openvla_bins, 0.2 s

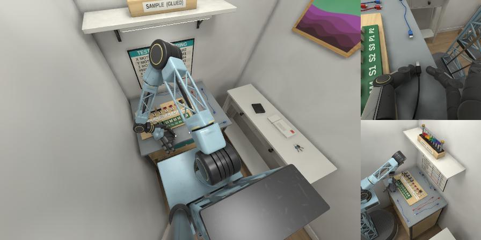R -62 132 954, 76 36 54, 1 82 -57, 25, tips 0 -26 176, 30 122 159, 0 23 178, -30 125 157. Base. Camera 899, 0 -54 -84

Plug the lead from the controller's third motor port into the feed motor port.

128 128 128 128 128 128 42 128 128 128 128 128 128 128 128 128 128 128 128 128 128 128
